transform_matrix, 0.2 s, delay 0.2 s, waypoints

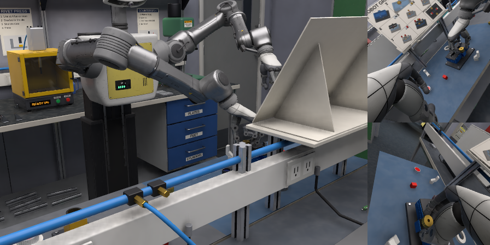R 633 143 84, 0 -2 -100, 63 77 -1, 29, tips 15 28 135, 26 74 136, 7 73 135, -11 44 70. L 501 418 212, 0 0 -100, -94 34 0, 12, tips 16 -31 122, 18 -71 123, 7 -47 80, -11 -43 71. Camera 1451 -762 501, -76 59 -27, 62 79 -2
right matrix: -0.773 0.635 0.001 0.633 0.635 0.773 -0.018 0.143 -0.012 -0.013 -1.000 0.084; gripper: 0.029; thumb: 0.015 0.028 0.135; index: 0.026 0.074 0.136; middle: 0.007 0.073 0.135; ring: -0.011 0.044 0.070
left matrix: -0.344 -0.939 0.002 0.501 -0.939 0.344 -0.001 0.418 0.000 -0.002 -1.000 0.212; gripper: 0.012; thumb: 0.016 -0.031 0.122; index: 0.018 -0.071 0.123; middle: 0.007 -0.047 0.080; ring: -0.011 -0.043 0.071

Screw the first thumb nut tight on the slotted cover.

right matrix: -0.913 0.408 -0.001 0.634 0.408 0.913 -0.006 0.144 -0.002 -0.006 -1.000 0.087; thumb: 0.015 0.028 0.134; ring: -0.011 0.044 0.071
left matrix: -0.346 -0.938 0.004 0.502 -0.938 0.346 0.002 0.419 -0.003 -0.004 -1.000 0.213; gripper: 0.013; middle: 0.006 -0.047 0.080; ring: -0.011 -0.043 0.070
